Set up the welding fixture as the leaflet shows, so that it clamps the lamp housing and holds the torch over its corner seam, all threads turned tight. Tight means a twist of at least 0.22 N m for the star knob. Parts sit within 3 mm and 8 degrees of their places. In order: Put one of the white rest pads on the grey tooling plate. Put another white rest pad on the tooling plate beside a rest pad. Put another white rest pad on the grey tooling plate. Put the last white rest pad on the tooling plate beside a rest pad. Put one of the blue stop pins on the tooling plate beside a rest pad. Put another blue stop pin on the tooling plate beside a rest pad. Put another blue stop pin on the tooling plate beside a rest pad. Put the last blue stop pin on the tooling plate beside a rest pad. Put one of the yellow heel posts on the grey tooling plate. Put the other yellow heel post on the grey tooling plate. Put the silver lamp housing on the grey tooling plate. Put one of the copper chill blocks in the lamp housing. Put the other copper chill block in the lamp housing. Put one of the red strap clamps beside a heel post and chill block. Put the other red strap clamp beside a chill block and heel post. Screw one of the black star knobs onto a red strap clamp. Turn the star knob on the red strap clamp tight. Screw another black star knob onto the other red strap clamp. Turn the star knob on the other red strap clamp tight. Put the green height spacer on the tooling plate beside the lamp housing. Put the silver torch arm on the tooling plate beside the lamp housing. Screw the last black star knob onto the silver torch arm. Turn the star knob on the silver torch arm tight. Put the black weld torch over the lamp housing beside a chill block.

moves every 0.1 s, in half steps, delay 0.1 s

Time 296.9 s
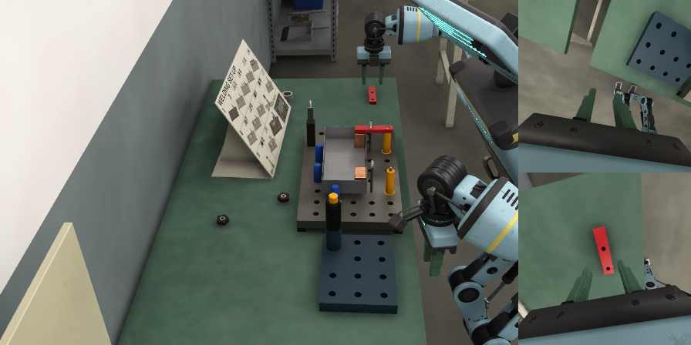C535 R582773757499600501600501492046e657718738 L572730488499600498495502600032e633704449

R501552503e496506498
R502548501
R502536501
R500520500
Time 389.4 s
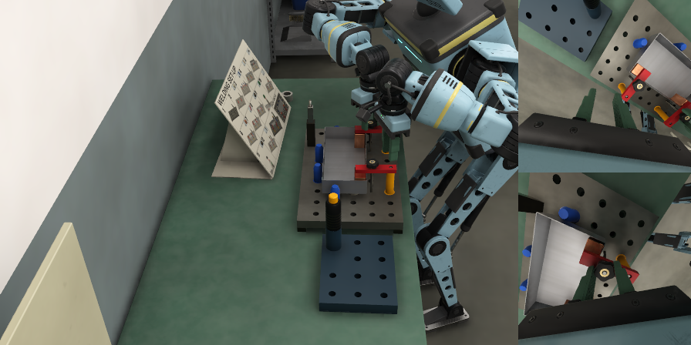C535 R567754660500600499594500534032e535695730 L567730588499600498478502598032e634704559

R500500500500602500500
R500500500500602500500
R500500500500602500500e507478499
R500500500498600499500
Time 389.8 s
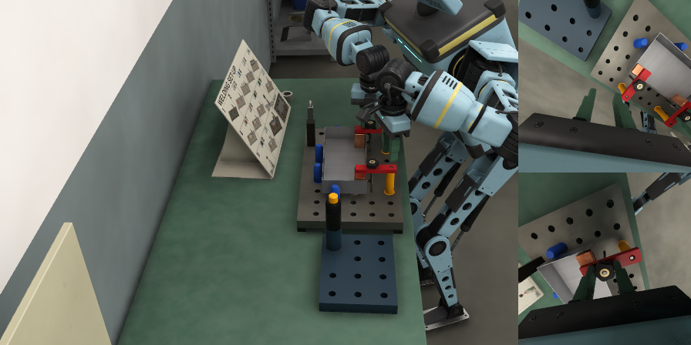C535 R567754660499600499591500458032e536691730 L567730588499600498478502598032e634704559

R500500500498600499500
R500500500500600500500
R500500500501602498500
R500500500501602498500
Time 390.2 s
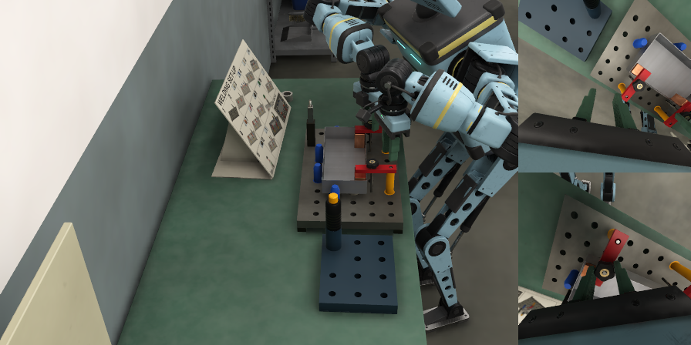C535 R567754660499600499537500407032e538687730 L567730588499600498478502598032e634705559

R500500500500602500500e512470499
R500500500500602500500
R500500500500602500500
R500500500500596500510
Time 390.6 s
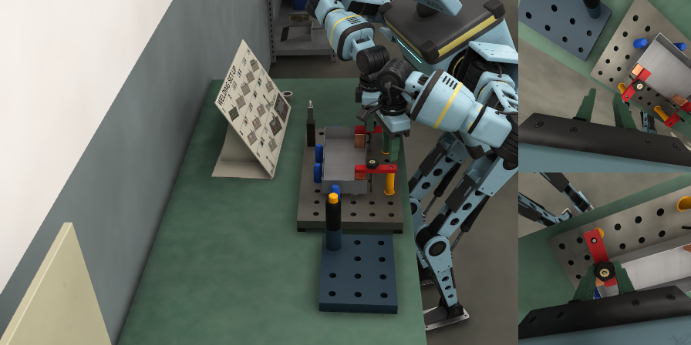C535 R567754660499600500461500408032e540681730 L567730588499600498478502598032e634704559

R500500500500558500500
R498498499500520500500
hold
R500500500
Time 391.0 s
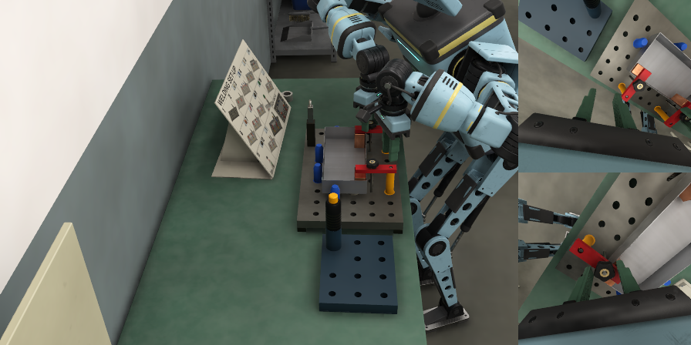C535 R567754660499600500431500428042e541679730 L567730588499600498478502598032e634704559

hold
hold
R500500500500454500500
R500500500500410500500
R500500500500396500500
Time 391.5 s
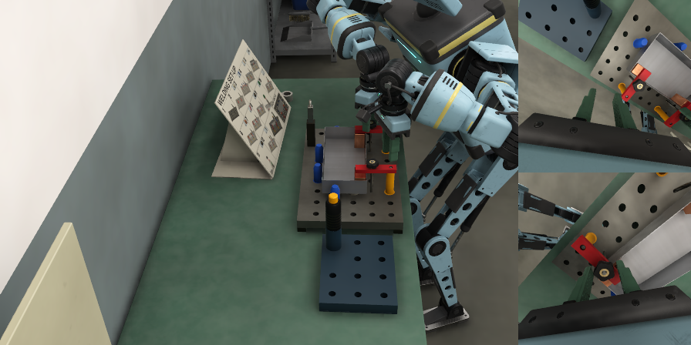C535 R567754660499600500459500409042e540682730 L567730588499600498478502598032e634704559

R500500500499396502500
R500500500500396500500
R500500500500398500500
R501500498500394500500
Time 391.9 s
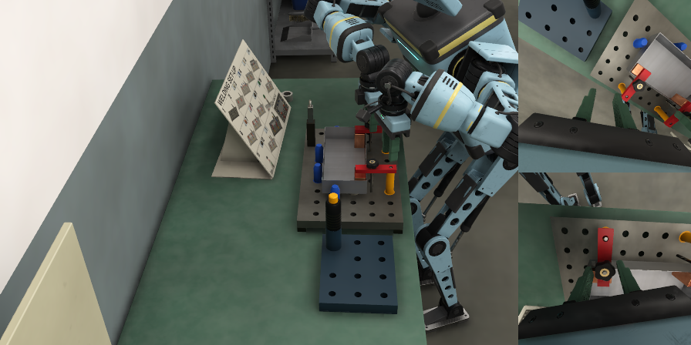C535 R567754660499600499536500407042e537688730 L567730588499600498478502598032e634704559

R500502500500394500500e496514500
R500500500500396500500
R500500500500396500500
R500500500500396500500
